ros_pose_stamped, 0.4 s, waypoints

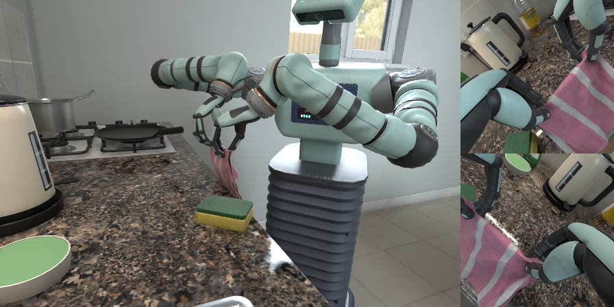R 416 -225 105, 4 19 -98, 79 -61 -9, 0, tips 13 35 103, 18 48 105, 3 47 105. L 487 -147 105, -14 -18 -97, -50 86 -9, 0, tips 14 -35 103, 17 -48 105, 4 -48 104. Camera 1005 99 266, -87 -40 -28, -42 91 2
right_pose: {position: {x: 0.4163, y: -0.2245, z: 0.1047}, orientation: {x: -0.896, y: -0.434, z: -0.059, w: 0.077}}
right_gripper: {position: 0.0000}
right_thumb: {thumb_x: 0.0132, thumb_y: 0.0353, thumb_z: 0.1030}
right_index: {index_x: 0.0185, index_y: 0.0476, index_z: 0.1051}
right_middle: {middle_x: 0.0029, middle_y: 0.0471, middle_z: 0.1045}
left_pose: {position: {x: 0.4869, y: -0.1470, z: 0.1046}, orientation: {x: 0.256, y: -0.960, z: 0.069, w: 0.089}}
left_gripper: {position: 0.0004}
left_thumb: {thumb_x: 0.0137, thumb_y: -0.0347, thumb_z: 0.1032}
left_index: {index_x: 0.0169, index_y: -0.0477, index_z: 0.1047}
left_middle: {middle_x: 0.0037, middle_y: -0.0477, middle_z: 0.1043}

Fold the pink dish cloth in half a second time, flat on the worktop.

right_pose: {position: {x: 0.4181, y: -0.2265, z: 0.1037}, orientation: {x: -0.896, y: -0.435, z: -0.063, w: 0.069}}
right_gripper: {position: 0.0005}
right_thumb: {thumb_x: 0.0144, thumb_y: 0.0466, thumb_z: 0.0986}
right_index: {index_x: 0.0170, index_y: 0.0386, index_z: 0.1018}
right_middle: {middle_x: 0.0032, middle_y: 0.0438, middle_z: 0.1031}
left_pose: {position: {x: 0.4889, y: -0.1492, z: 0.1039}, orientation: {x: 0.261, y: -0.958, z: 0.077, w: 0.086}}
left_thumb: {thumb_x: 0.0139, thumb_y: -0.0459, thumb_z: 0.0988}
left_index: {index_x: 0.0167, index_y: -0.0382, index_z: 0.1009}
left_middle: {middle_x: 0.0039, middle_y: -0.0447, middle_z: 0.1032}
